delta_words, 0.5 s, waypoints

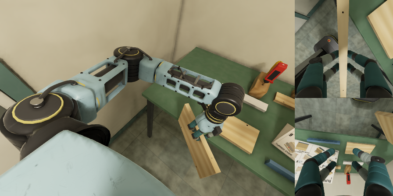R 429 354 17, 18 94 29, -84 0 54, 41, tips 19 -28 131, 19 28 131, -19 28 131, -19 -28 131. L 205 493 204, -2 100 -1, 98 2 19, 10, tips 19 12 129, 19 -15 130, -19 -14 131, -19 12 131. Base. Head 42 52. Camera 670, 0 79 61, 100 0 0

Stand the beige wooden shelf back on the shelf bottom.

R right 0 open 1i500500500m500500500r500500500 L right 2 down 1 near 14 cw 5 close 10t500471482i500547458m500548454r500453455 B500500500
